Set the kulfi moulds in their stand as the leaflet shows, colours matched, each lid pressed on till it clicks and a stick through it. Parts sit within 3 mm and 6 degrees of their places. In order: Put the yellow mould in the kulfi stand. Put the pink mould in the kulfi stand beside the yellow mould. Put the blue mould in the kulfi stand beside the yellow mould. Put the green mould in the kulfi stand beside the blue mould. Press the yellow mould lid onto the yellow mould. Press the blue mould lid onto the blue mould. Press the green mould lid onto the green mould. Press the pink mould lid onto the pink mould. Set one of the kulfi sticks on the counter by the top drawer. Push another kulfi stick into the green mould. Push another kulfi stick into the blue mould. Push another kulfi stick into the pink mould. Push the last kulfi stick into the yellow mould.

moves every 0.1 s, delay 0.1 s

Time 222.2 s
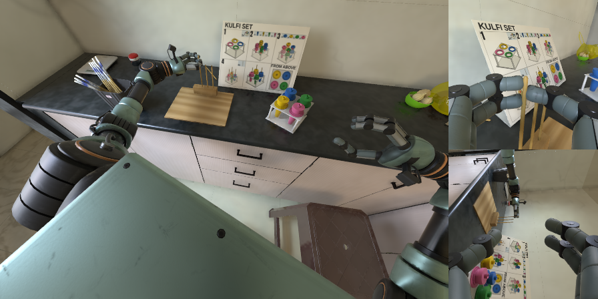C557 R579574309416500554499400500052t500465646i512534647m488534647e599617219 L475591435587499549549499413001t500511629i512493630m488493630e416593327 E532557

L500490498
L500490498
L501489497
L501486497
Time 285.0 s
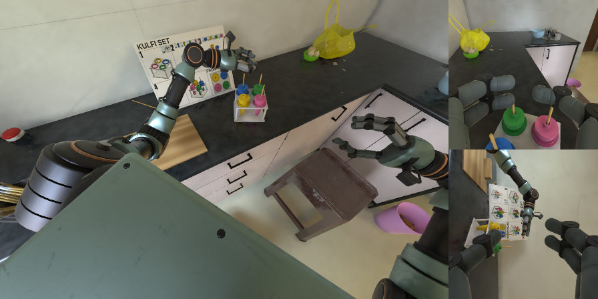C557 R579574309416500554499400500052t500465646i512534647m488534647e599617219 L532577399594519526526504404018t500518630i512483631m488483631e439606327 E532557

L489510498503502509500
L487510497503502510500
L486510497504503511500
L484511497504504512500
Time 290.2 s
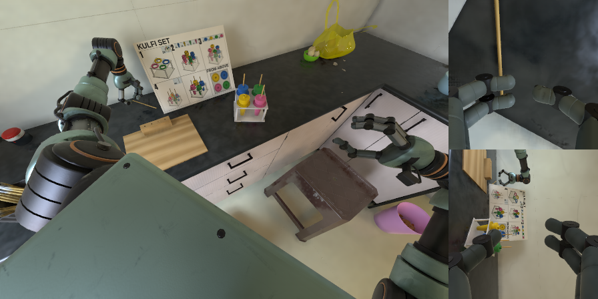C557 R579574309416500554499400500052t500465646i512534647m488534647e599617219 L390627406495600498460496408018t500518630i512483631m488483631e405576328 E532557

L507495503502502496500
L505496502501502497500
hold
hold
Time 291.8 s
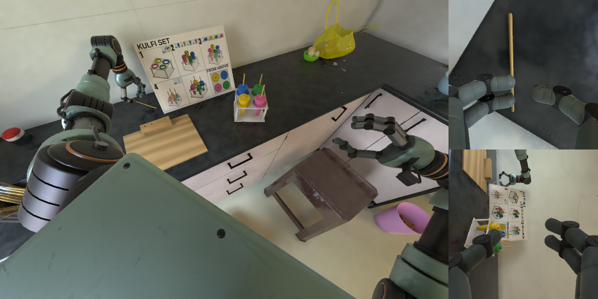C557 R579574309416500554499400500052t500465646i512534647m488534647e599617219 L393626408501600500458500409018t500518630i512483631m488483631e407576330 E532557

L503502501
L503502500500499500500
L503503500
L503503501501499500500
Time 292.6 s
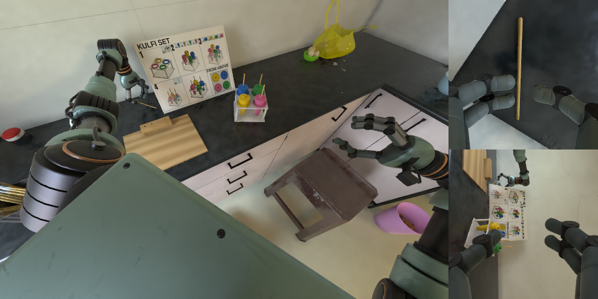C557 R579574309416500554499400500052t500465646i512534647m488534647e599617219 L396630410502600500460501408018t500518630i512483631m488483631e410577332 E532557

L503502501
L502503500
L501505499
L501504498
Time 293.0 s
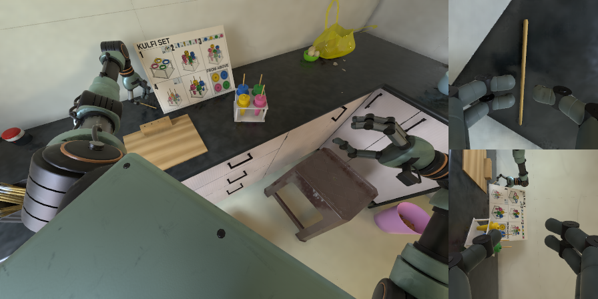C557 R579574309416500554499400500052t500465646i512534647m488534647e599617219 L397632411502600500461501408018t500518630i512483631m488483631e412578333 E532557

L501504498
L500504499
L501504499
L501504499
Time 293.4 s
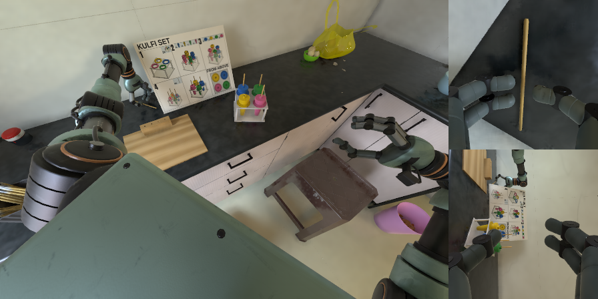C557 R579574309416500554499400500052t500465646i512534647m488534647e599617219 L397634411502600500461501408018t500518630i512483631m488483631e413578333 E532557

L501503498
L501501498
L500500499
L500500499
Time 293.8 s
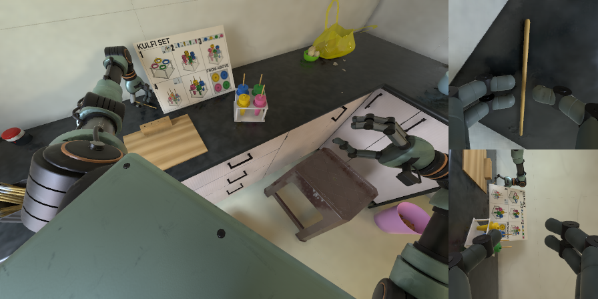C557 R579574309416500554499400500052t500465646i512534647m488534647e599617219 L397636411502600500461501408018t500518630i512483631m488483631e413579333 E532557

hold
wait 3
L500499498
L500500498
hold
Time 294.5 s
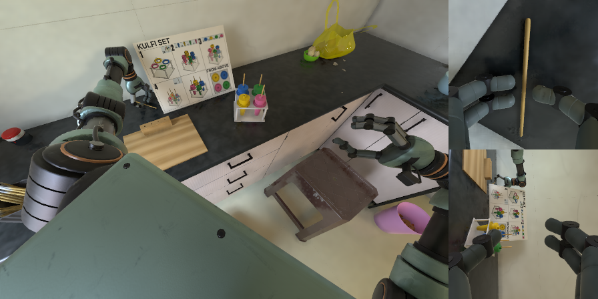C557 R579574309416500554499400500052t500465646i512534647m488534647e599617219 L397637411502600500461501408018t500518630i512483631m488483631e414579333 E532557

L501500498
L501500498
L501500499
L500500499
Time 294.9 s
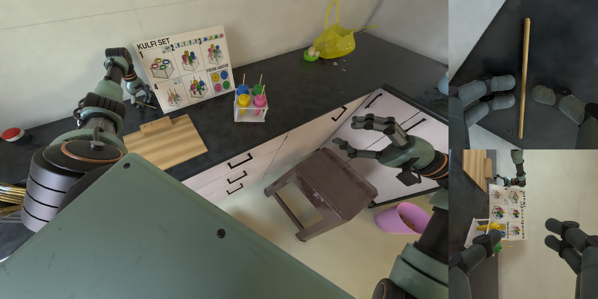C557 R579574309416500554499400500052t500465646i512534647m488534647e599617219 L397637411502600500461501408018t500518630i512483631m488483631e414579333 E532557

L500500498
hold
L500500498
hold
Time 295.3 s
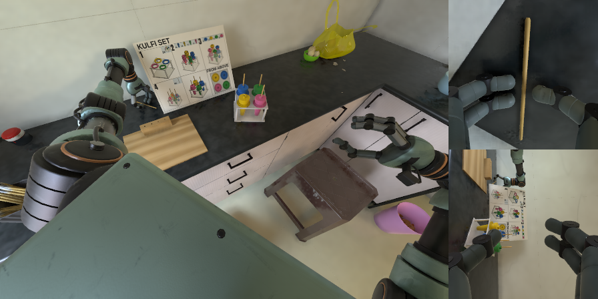C557 R579574309416500554499400500052t500465646i512534647m488534647e599617219 L397638411502600500461501408018t500518630i512483631m488483631e414579333 E532557

L501500499
hold
L501500498
hold
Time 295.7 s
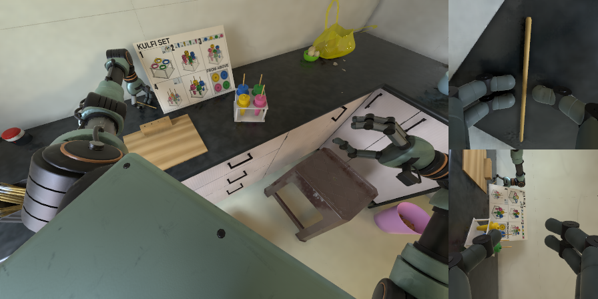C557 R579574309416500554499400500052t500465646i512534647m488534647e599617219 L397638411502600500461501408018t500518630i512483631m488483631e414579333 E532557

L500499498
hold
hold
Lm500499500
hold
L500500498
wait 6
Li500499500
Lm500501500
hold
hold
Lt500495500i500505500m500505500
hold
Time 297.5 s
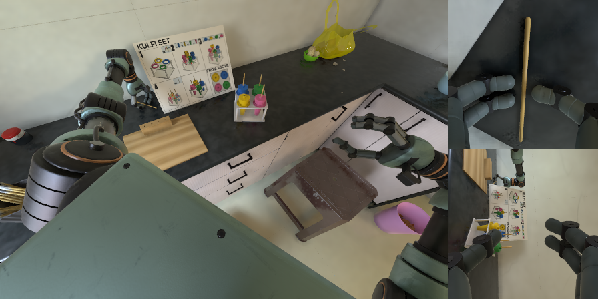C557 R579574309416500554499400500052t500465646i512534647m488534647e599617219 L397639411502600500461501408017t500518629i512483630m488484630e414580333 E532557

Lm500505500
Lt500497500i500505500m500505500
Lt500497500i500505500m500505500
Lt500497500m500505500
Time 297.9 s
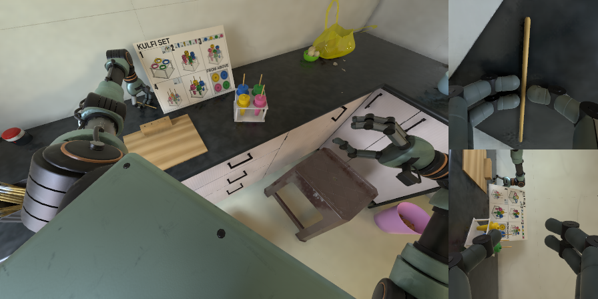C557 R579574309416500554499400500052t500465646i512534647m488534647e599617219 L397639411501600500461501408006t500512629i512489630m488490630e414580333 E532557

Lt500497500i500505500m500505500
L501500499t500496500i500504500
Lt500501500i500499500m500500501
Lt500499499i500500499m500501499
Lt500498498i500501499m500502498
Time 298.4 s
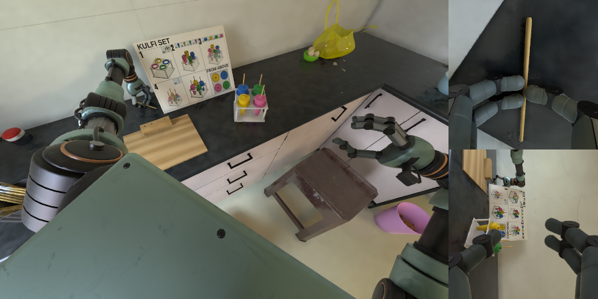C557 R579574309416500554499400500052t500465646i512534647m488534647e599617219 L397639411501600500461501408000t500510629i512493630m488493630e414580333 E532557

Lt500497498i500502499
Lt500497499
hold
hold
L500497498
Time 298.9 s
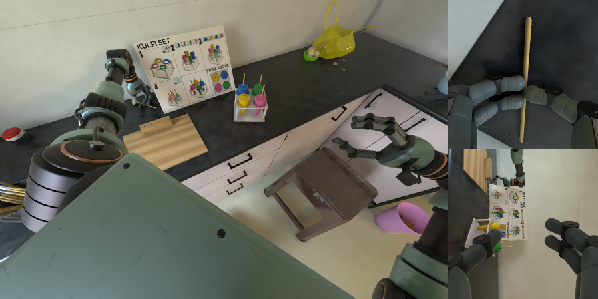C557 R579574309416500554499400500052t500465646i512534647m488534647e599617219 L397639411501600500461501408000t500509629i512493630m488494630e414580333 E532557

L500494498
L500491499
L500490499
L500490499
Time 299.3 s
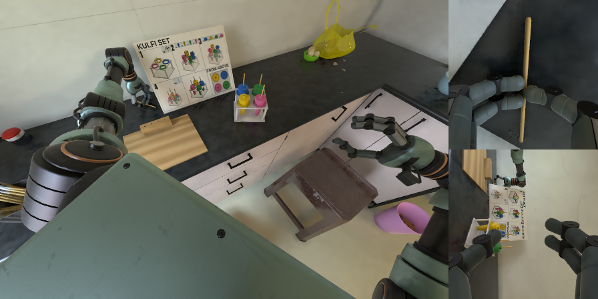C557 R579574309416500554499400500052t500465646i512534647m488534647e599617219 L397637411502600500461501408000t500509629i512493630m488493630e414579333 E532557

L500491498
hold
hold
hold
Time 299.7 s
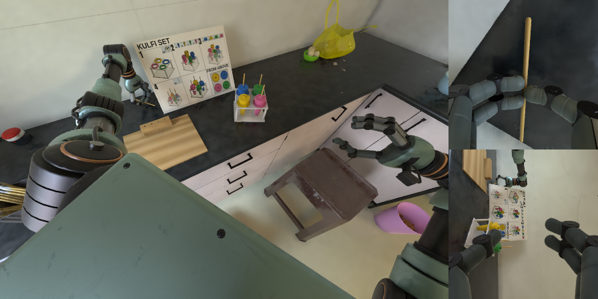C557 R579574309416500554499400500052t500465646i512534647m488534647e599617219 L397634411502600500461501408000t500509629i512493630m488493630e413578333 E532557

L498496497500498500500
L495494496500497500500
L492493494500497500500
L490491493500496501500
L488489491500494501500
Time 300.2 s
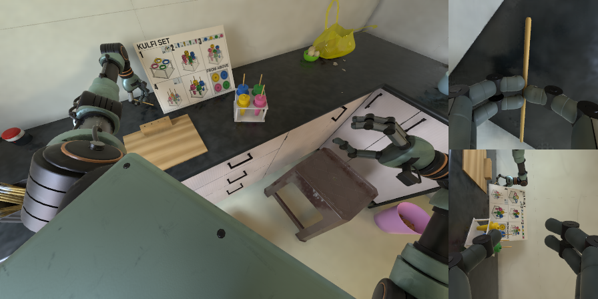C557 R579574309416500554499400500052t500465646i512534647m488534647e599617219 L395633410502600500464500407000t500509629i512493630m488493630e411578332 E532557

L487488489500493501500
L486487487499492500500
L487488485498491500500
L489490482497490499500
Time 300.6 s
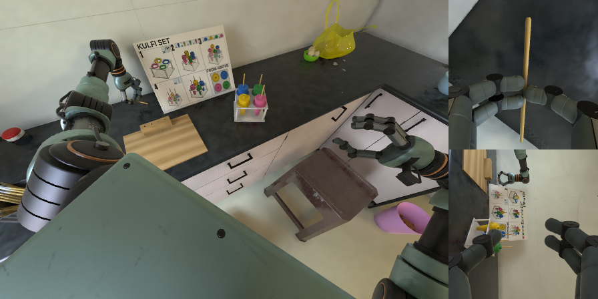C557 R579574309416500554499400500052t500465646i512534647m488534647e599617219 L389628406500600499474499404000t500509629i512493630m488493630e406575329 E532557

L491492480495489498500
L494493477494488498500
L498496475493487497500
L504497475492488495500
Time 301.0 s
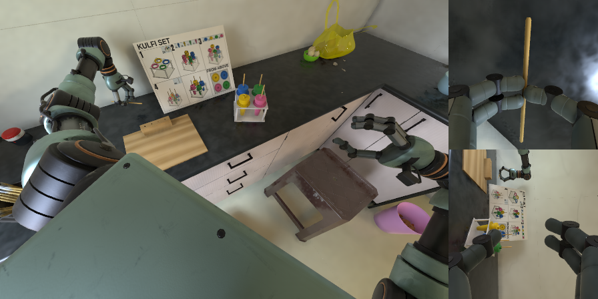C557 R579574309416500554499400500052t500465646i512534647m488534647e599617219 L385625398503600493490493401000t500509629i512493630m488493630e399572324 E532557

L511497476491488494500
L520495478491490494500
L527494479491493493500i500503499m500503500
L534492482492496492500
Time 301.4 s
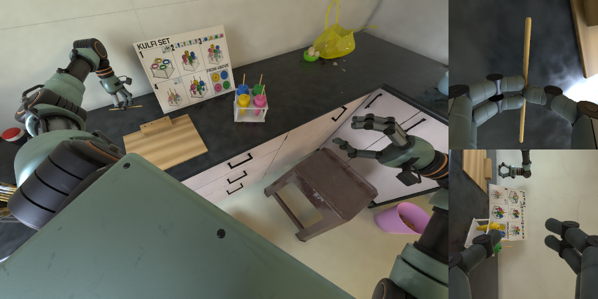C557 R579574309416500554499400500052t500465646i512534647m488534647e599617219 L390624388512597481507480402000t500509629i512493630m488494630e394568321 E532557

L538490485493500493500
L541489487495503493500
L542488488497506493500
L540487490499507494500
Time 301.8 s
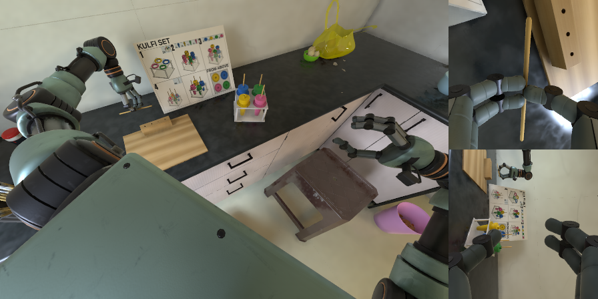C557 R579574309416500554499400500052t500465646i512534647m488534647e599617219 L408620381523593470504469405000t500509629i512494630m488495631e392566319 E532557

L539487491501508495500
L539487492502509494500
L538487492503510494500
L537487493505509495500
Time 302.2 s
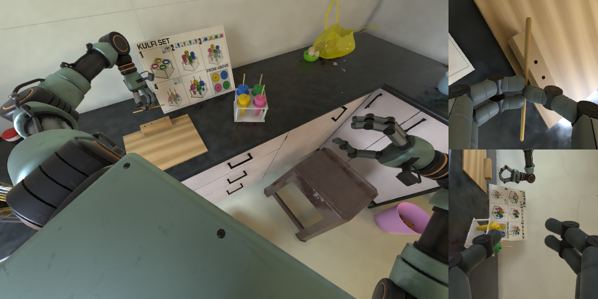C557 R579574309416500554499400500052t500465646i512534647m488534647e599617219 L424615378526591468491470405000t500509629i512494630m488495631e392566319 E532557

L536486494506509495500
L535486494506509494500
L535486494507508494500
L536486495508507494500
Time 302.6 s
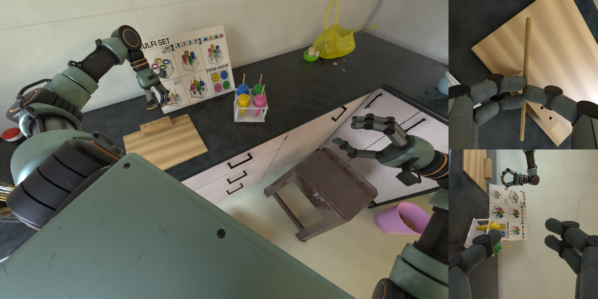C557 R579574309416500554499400500052t500465646i512534647m488534647e599617219 L442609376529592473473480406000t500509629i512494630m488495631e394568320 E532557

L535486497509506493500
L534487498509506492500
L533487499509505492500
L532487501509503491500
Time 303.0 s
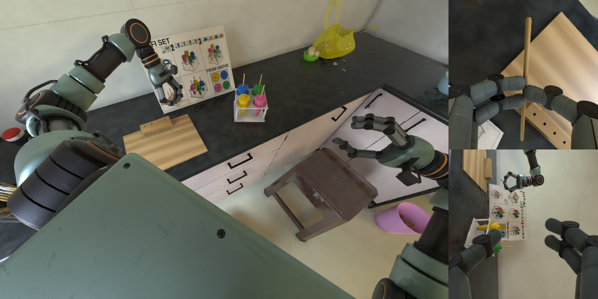C557 R579574309416500554499400500052t500465646i512534647m488534647e599617219 L457604375536592482463496407000t500509629i512494630m488495631e396571321 E532557

L532488503509502490500
L532488503508500489500
L533487504507499488500
L532487505506499487500
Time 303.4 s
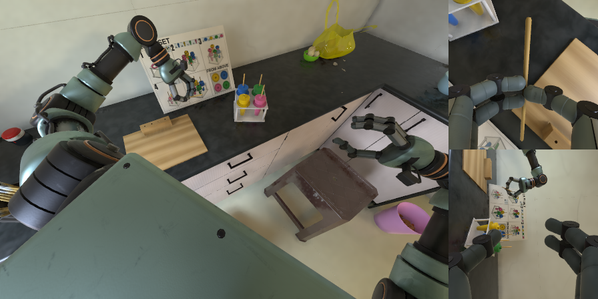C557 R579574309416500554499400500052t500465646i512534647m488534647e599617219 L470599377547588491462511408000t500509629i512494630m488495631e397573322 E532557

L530489506505498487500
L529489507504496487500
L526490507503496487500
L527490507501496486500
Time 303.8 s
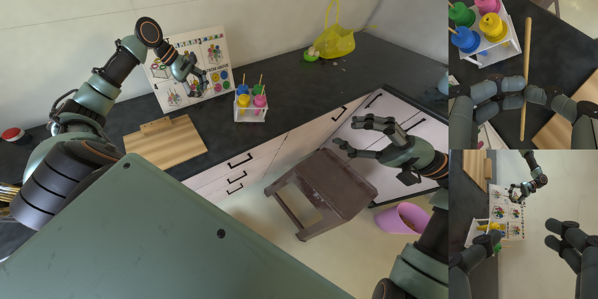C557 R579574309416500554499400500052t500465646i512534647m488534647e599617219 L486594381565576500470526408000t500509629i512494630m488495631e402580324 E532557

L526490507500496485500
L526490508499495484500
L525491507498495485500
L524492506497495485500
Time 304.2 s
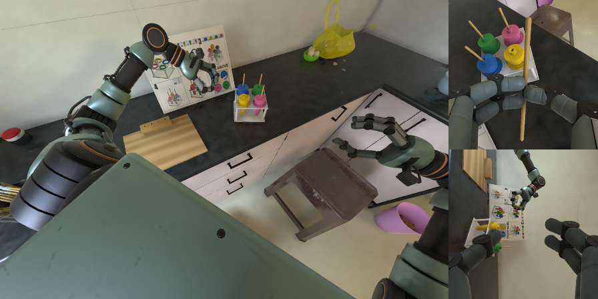C557 R579574309416500554499400500052t500465646i512534647m488534647e599617219 L498589385580559504482531406000t500509629i512494630m488495631e408587325 E532557

L522493505496495485500
L522493504495496485500
L522493504494496485500
L521493503494496485500
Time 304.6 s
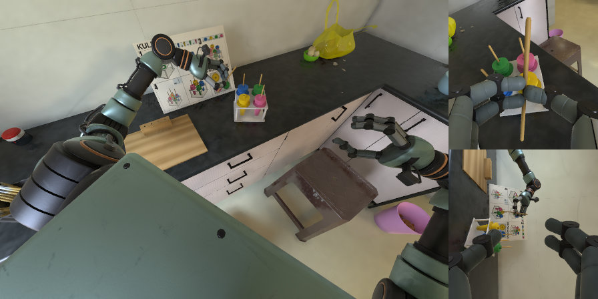C557 R579574309416500554499400500052t500465646i512534647m488534647e599617219 L507586387590543506494527404000t500509629i512494630m488495631e412592324 E532557

L520493502493496485500
L518494502493497486500
L516494501494498487500
L515494501494498489500
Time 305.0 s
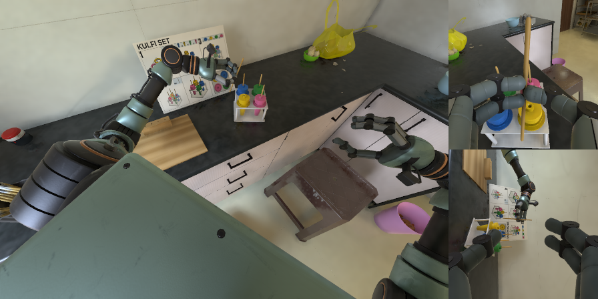C557 R579574309416500554499400500052t500465646i512534647m488534647e599617219 L516583389597523508504517402000t500509629i512494630m488495631e418599323 E532557

L513495500494498490500
L511496500495498491500
L509496499496498492500
L507496499496499493500
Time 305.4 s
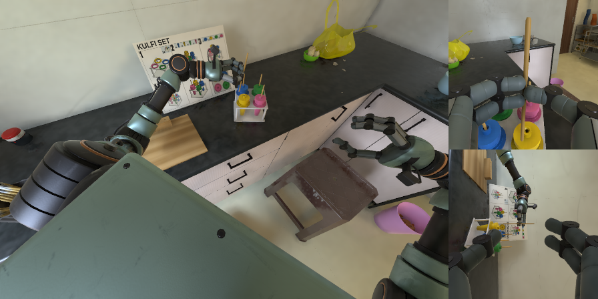C557 R579574309416500554499400500052t500465646i512534647m488534647e599617219 L523581390599507509509506401000t500509629i512494630m488495631e424605322 E532557

L507496499496499494500
L506497500497499495500t500498499m500502498
L504498500498499496500
hold
